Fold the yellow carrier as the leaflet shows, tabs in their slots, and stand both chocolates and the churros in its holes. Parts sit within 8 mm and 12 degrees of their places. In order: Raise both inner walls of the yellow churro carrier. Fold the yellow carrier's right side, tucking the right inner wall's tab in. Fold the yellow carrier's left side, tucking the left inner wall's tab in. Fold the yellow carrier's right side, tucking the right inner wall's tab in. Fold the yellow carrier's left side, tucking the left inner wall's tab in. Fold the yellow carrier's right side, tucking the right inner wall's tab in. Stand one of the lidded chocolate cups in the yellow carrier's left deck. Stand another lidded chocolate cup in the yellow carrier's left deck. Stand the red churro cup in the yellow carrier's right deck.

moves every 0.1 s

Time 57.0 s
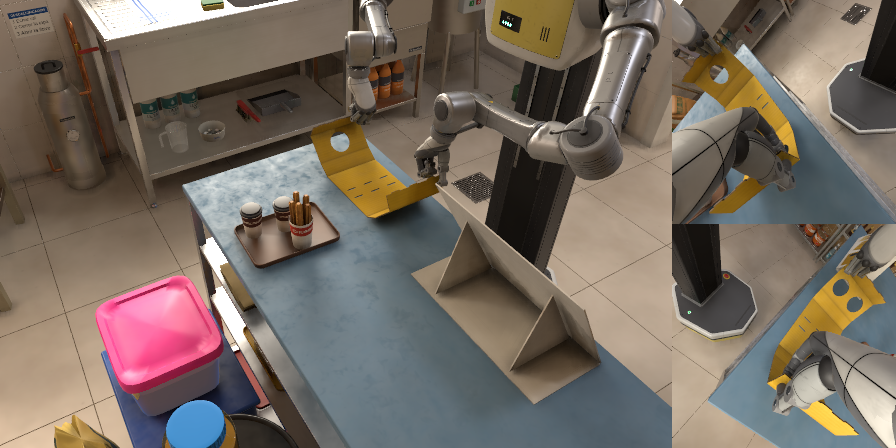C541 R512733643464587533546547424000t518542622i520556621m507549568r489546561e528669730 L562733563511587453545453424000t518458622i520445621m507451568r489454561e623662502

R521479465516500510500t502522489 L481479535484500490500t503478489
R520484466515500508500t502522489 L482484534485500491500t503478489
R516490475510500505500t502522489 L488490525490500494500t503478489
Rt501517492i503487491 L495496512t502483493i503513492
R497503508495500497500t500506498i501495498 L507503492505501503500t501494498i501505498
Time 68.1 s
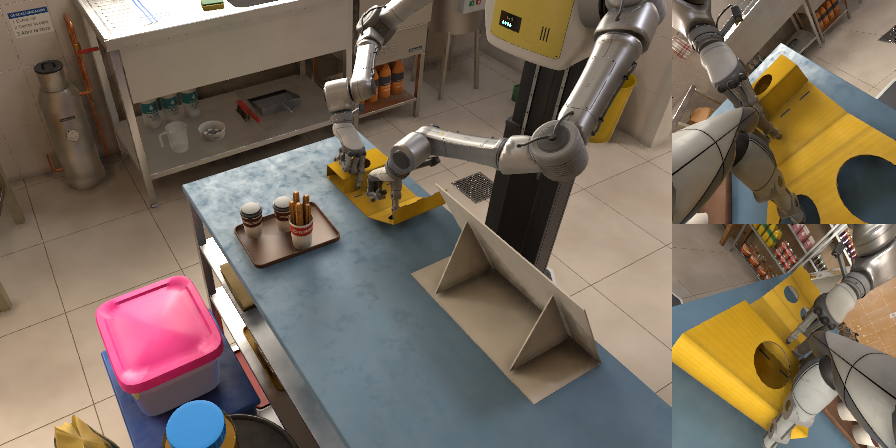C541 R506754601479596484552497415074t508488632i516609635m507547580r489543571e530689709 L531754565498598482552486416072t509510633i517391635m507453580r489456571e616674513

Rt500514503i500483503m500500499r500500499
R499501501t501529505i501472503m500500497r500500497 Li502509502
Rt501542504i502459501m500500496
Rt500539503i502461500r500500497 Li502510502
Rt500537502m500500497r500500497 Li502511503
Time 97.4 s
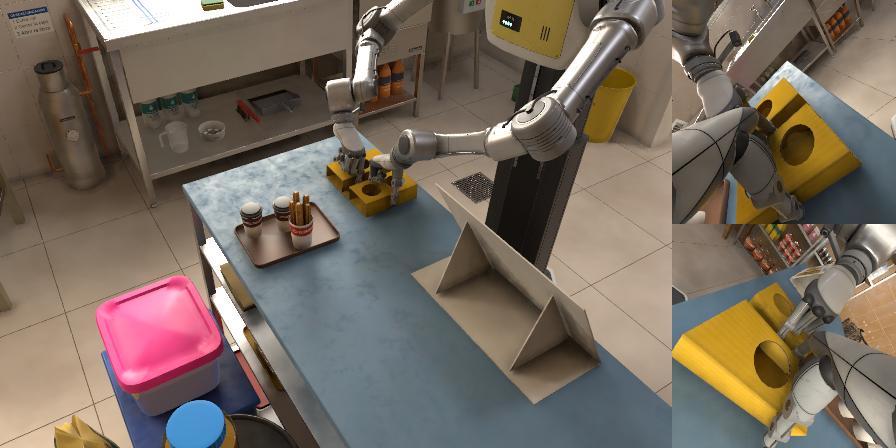C541 R505754601476596488551503414074t509490633i516613634m507546583r489543571e529689708 L530754582488599490553498415067t509507633i517399636m507449573r489454560e604660513

Ri500499500m500502503 Lt500502500i500491499m500500502r500502505
Ri500500501 Lt500502500i500491498m500503506r500503507
Ri500499501m499502502 Lt500499500i500492497m500502506r500502507
Ri500500501m499502502 Lt500499500i499494498m500501505r500500505
Rm499502501 Lm500500506r500500504
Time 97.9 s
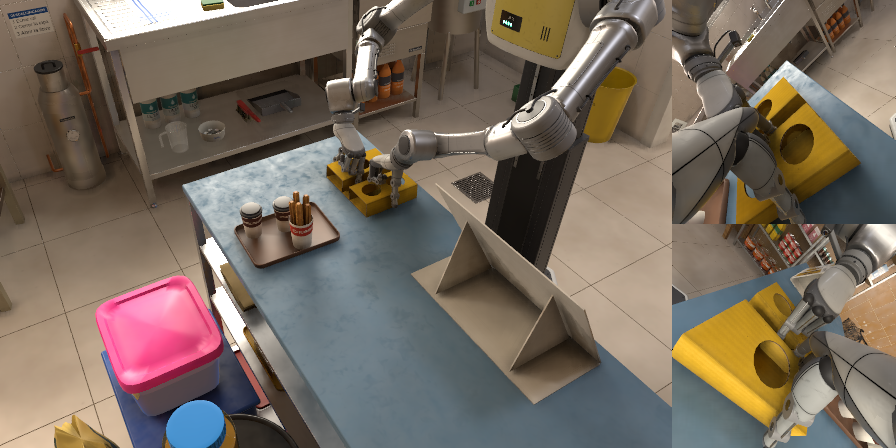C541 R505754601476596488551503414075t509490633i516614634m506547582r489543571e529689708 L531754581489599490553497415079t508515631i517387634m507453577r489457569e604660513

R501502500m500501501 L501503501m499500506
R501500500i500498501m500501501 L500501501t500497501i500501500m499500506
R501496501t500503501i500498501m500501500 L500497501t500496502i500503501
R500491501i500498501 L501492502e494489499
R501483500m500499499 L501484501t501494503m500500502e493484497
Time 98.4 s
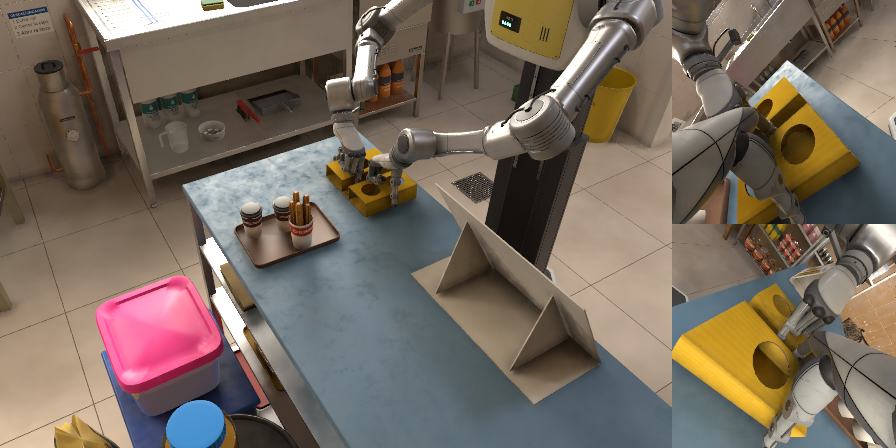C541 R505753601476596489551503414075t509489633i516613634m506549582r489543571e529689709 L530753581490599490553497415076t508512632i516388634m506453584r489457571e603658513

R502475500i500497501m500499499 L503475501t501494502i500501500m501500499
R503468500t500503501m500499499 L503469500m501500496
R502465500 L503465500
R498463504 L504464495501500500500i500499500
R493462511498499498500 L509463488503501501500i500498499
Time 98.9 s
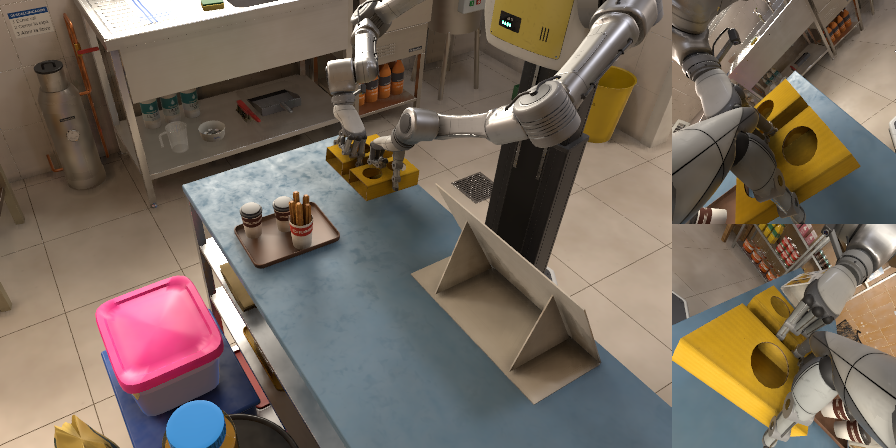C541 R505737602476596489551503414074t509491633i516613634m506547581r489543571e525683711 L531738581489599490553497415072t509509633i516389635m507453581r489457571e603647508

R488463520499498499500 L516466477502501501500t500498501
R484467528503499501500t500499500i500501500 L521470468499501499500t500502499i500498499
R486475526505500503500t500498499 L525475463496500497500
R493487515 L525476462495500496500t500502499
L525477462495500496500t500501500
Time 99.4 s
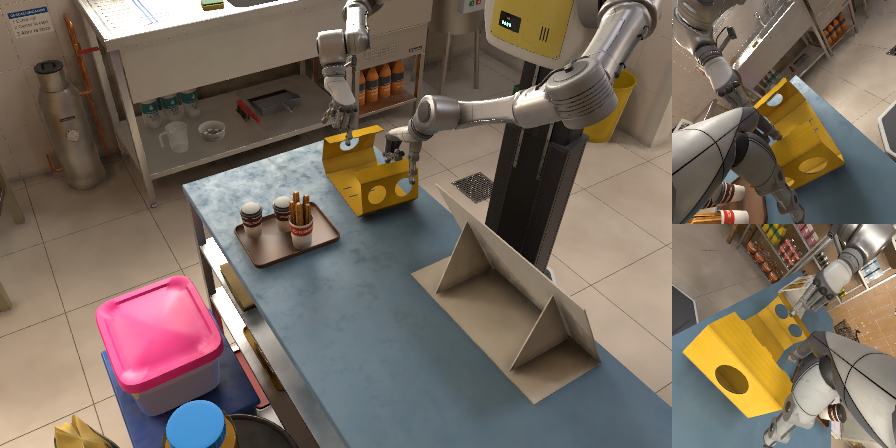C541 R498723612474596491552506415072t509491633i516611635m506547581r489543571e520669720 L541723565491599487552494415070t509509633i516392636m507453581r489457571e613629496

R501500500501500500500t500499500 L524477462495500496500
L524478461494500496500
L524477461494500496500e512449497
L520481470496500496500e510458499
L511490485e502477502
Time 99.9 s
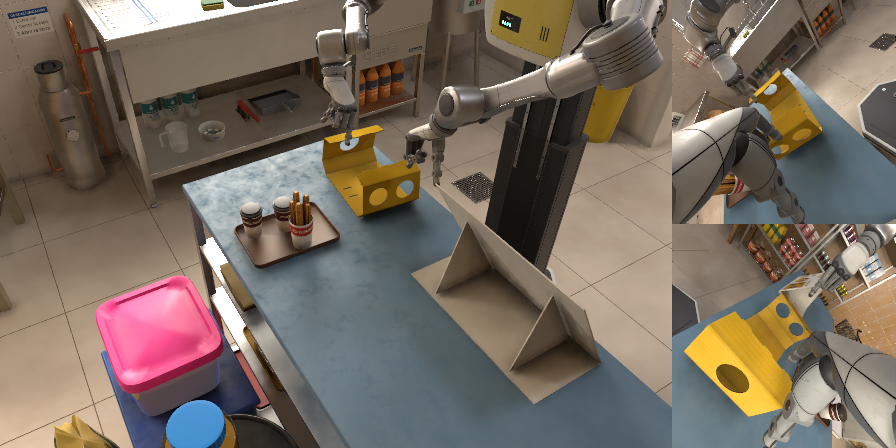C541 R498724612474596492552507415073t509490633i516610635m506547581r489543571e520668720 L552712546496598479552484416071t509510633i516393636m507453581r489457571e622607492

Le498492502
L501500500
L501500500499500500500
hold
hold
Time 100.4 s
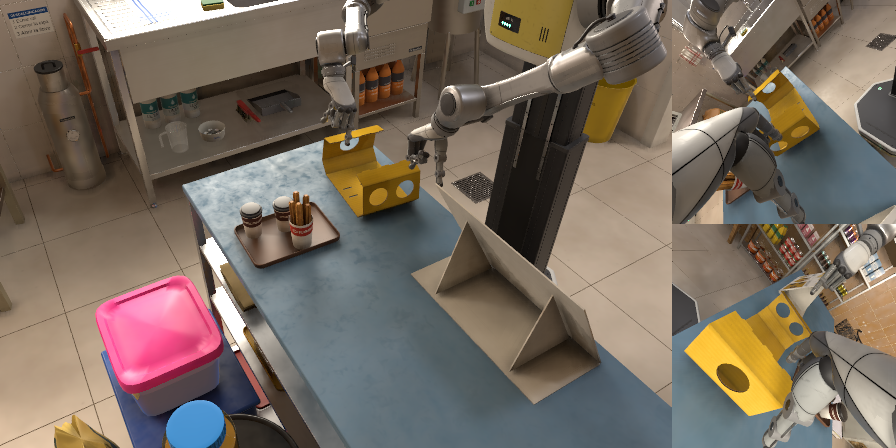C541 R498724612474596492552507415073t509490633i516610635m506547581r489543571e519669720 L552711545497597478551483416071t509510633i516393636m507453581r489457571e622605492

R502499500
hold
hold
R501500500 L502500500
L503500500
hold
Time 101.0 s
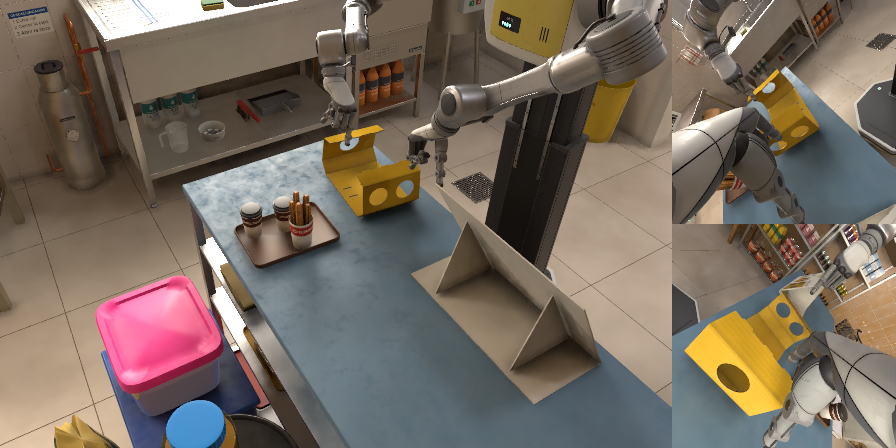C541 R498724613474596492552507415073t509490633i516610635m506547581r489543571e519669720 L553711545497597478551482416071t509510633i516393636m507453581r489457571e622606492

hold
hold
R502493506496506498500
R501488513491512495500
R497492521486510493500
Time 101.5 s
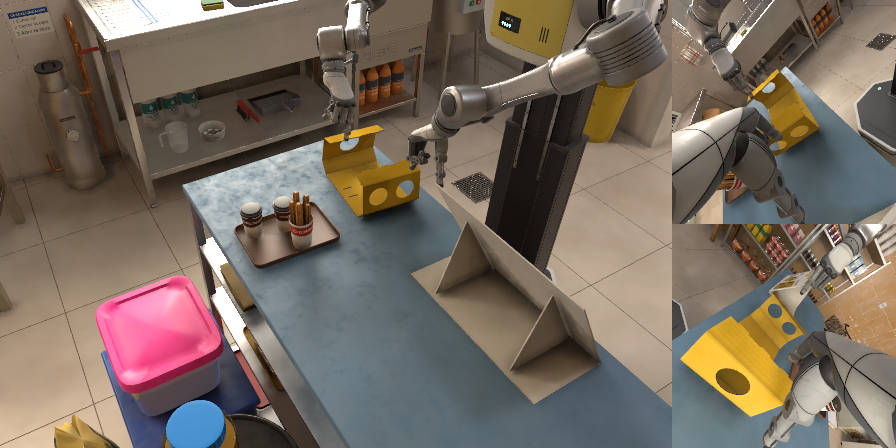C541 R498721615478597487543498410073t509490633i516610635m506547581r489543571e523668725 L553711545497597478551483416071t509510633i516393636m507453581r489457571e623606492

R492502526483504492500
R490512524481500491500e520497522
R491519517480500491500
R496523508481501492500
R500524500482501492500
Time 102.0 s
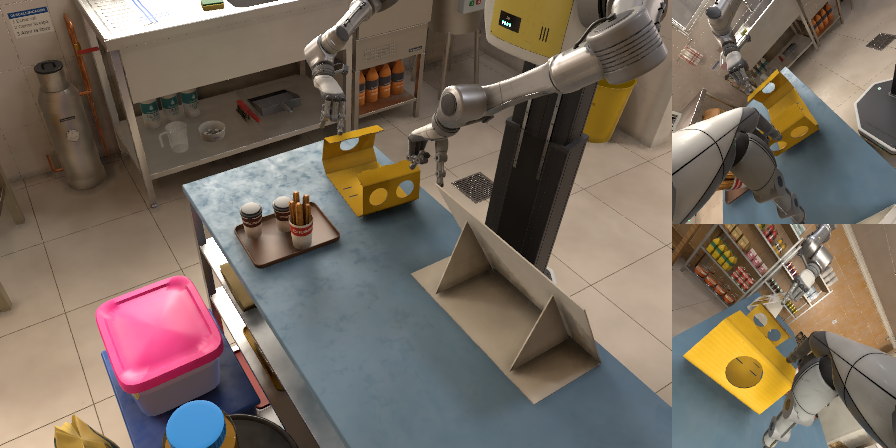C541 R494729623491589456539462416073t509490633i516610635m506547581r489543571e534670735 L553711545497597478551482416071t509510633i516393636m507453581r489457571e623606492

R507524488483500492500
R512523477485500493500
R515523472490500496500
R514522473495500498500i500502499
R512519477504500502500
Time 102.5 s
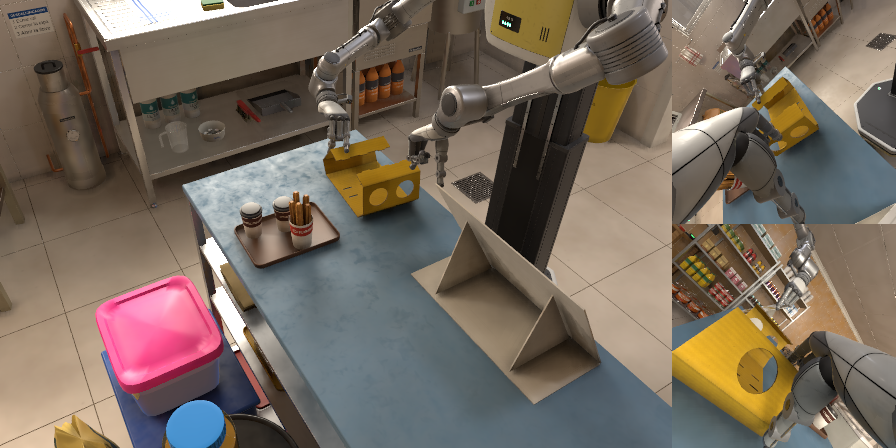C541 R500741611499580440534444425073t509490633i516611635m506547581r489543571e543689724 L553711545497597478551482416071t509510633i516393636m507453581r489457571e623606492

R510514481512500505500
R509510485517500508500i500503499
R508509485518500509500i500504499
R508510486518500509500i501505499
R508511487518500509500
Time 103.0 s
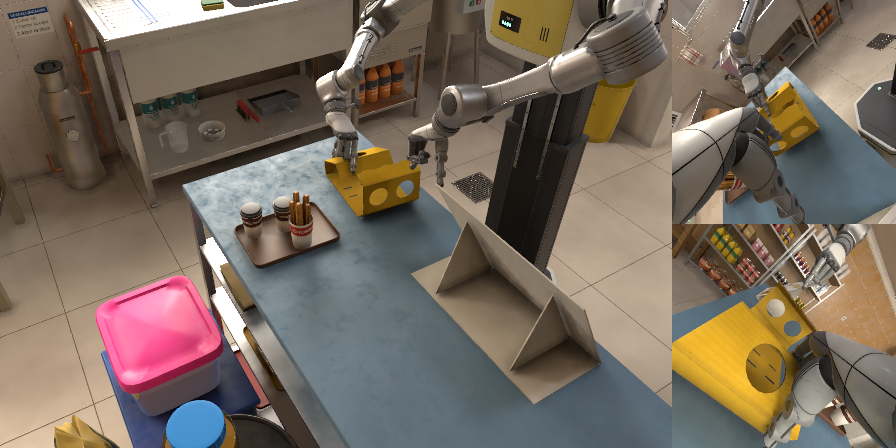C541 R503748604488593465541473413075t509489633i516614634m506547581r489543571e533685719 L553711545497597478551482416071t509510633i516393636m507453581r489457571e622606492

R507513490518500509500
R505514492516500508500
R503513496512501506500m501500499
R502510498508501504500i499500500
R502505500504500502500t500503501i499499500
